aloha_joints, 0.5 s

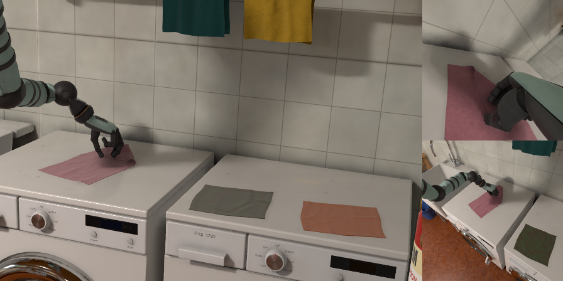R joints -14 24 61 68 -47 6, 545 -63 16, 4 -7 -100, 52 -85 8, 23, tips 14 28 124, 22 66 126, 5 66 125, -11 40 66, -27 38 60. Torso joints 485. Base. Camera -1183 -929 621, 92 28 -28, 30 -95 5
[-0.241, 0.420, 1.071, 1.178, -0.815, 0.110, 0.23, 0.014, 0.028, 0.124, 0.022, 0.066, 0.126, 0.005, 0.066, 0.125, -0.011, 0.040, 0.066, -0.027, 0.038, 0.060, 0.485, 0.000, 0.000, 0.000]

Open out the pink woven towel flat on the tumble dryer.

[-0.220, 0.423, 1.062, 1.148, -0.826, 0.120, 0.37, 0.017, 0.018, 0.125, 0.022, 0.072, 0.126, 0.005, 0.072, 0.125, -0.011, 0.040, 0.067, -0.027, 0.037, 0.059, 0.485, 0.000, 0.000, 0.000]
